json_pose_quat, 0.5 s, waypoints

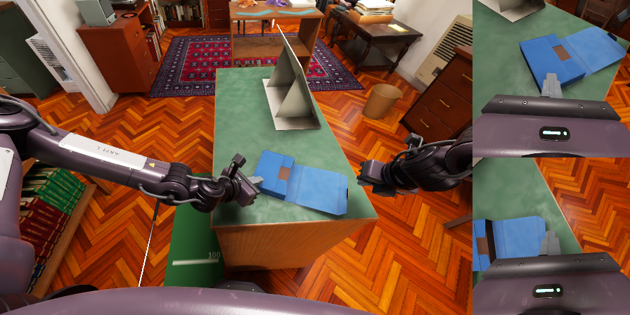R 452 -346 74, 43 -1 -90, -27 -95 -12, 0. L 451 -46 44, 57 -60 -56, -73 -69 1, 0. Base. Camera 129 -10 548, 63 6 -77, 9 -100 -1
{"right": {"position": [0.452, -0.346, 0.074], "rotation": [0.030, -0.964, 0.149, -0.219], "gripper": 0.000}, "left": {"position": [0.451, -0.046, 0.044], "rotation": [0.188, 0.812, -0.347, 0.431], "gripper": 0.000}, "base": [0.000, 0.000, 0.000]}

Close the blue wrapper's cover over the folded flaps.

{"right": {"position": [0.453, -0.347, 0.022], "rotation": [0.204, -0.930, 0.187, -0.241]}, "left": {"position": [0.451, -0.044, 0.038], "rotation": [0.184, 0.816, -0.349, 0.423], "gripper": 0.001}}
